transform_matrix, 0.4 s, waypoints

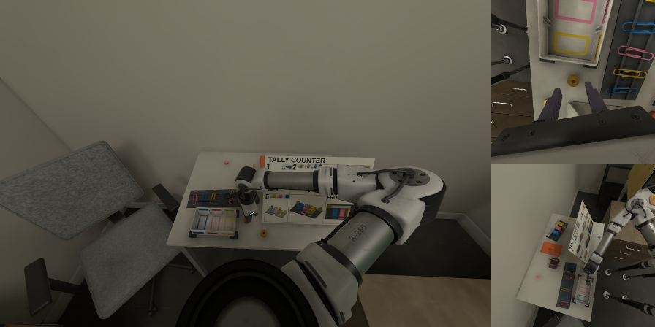R 580 6 69, 0 1 -100, 94 34 0, 44. Base. Camera 251 2 693, 71 2 -71, 2 -100 0
matrix: -0.340 0.941 -0.002 0.580 0.941 0.340 0.006 0.006 0.007 0.000 -1.000 0.069; gripper: 0.044
base: 0.000 0.000 0.000

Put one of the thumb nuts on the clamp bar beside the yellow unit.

matrix: -0.269 0.963 0.000 0.581 0.963 0.269 -0.002 0.002 -0.002 -0.001 -1.000 0.015
